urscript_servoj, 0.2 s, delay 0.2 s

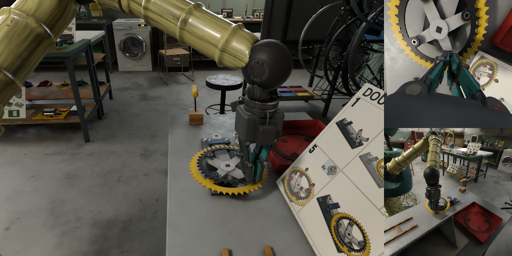R joints 125 -14 -74 116 62 -71 47, 516 -593 966, 1 0 -100, 65 -76 1, 8. Torso joints 507. Base. Camera 75 -714 1312, 74 47 -48, 53 -85 0
servoj([2.1782, -0.2397, -1.2875, 2.0161, 1.0738, -1.2350, 0.8221])
rq_move(236)
set_torso([0.507])
set_base([0.000, 0.000, 0.0000])

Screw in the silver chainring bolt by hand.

servoj([2.0545, -0.2898, -1.4033, 2.0372, 1.1586, -1.3540, 1.6479])
rq_move(239)
set_base([0.000, 0.000, 0.0001])
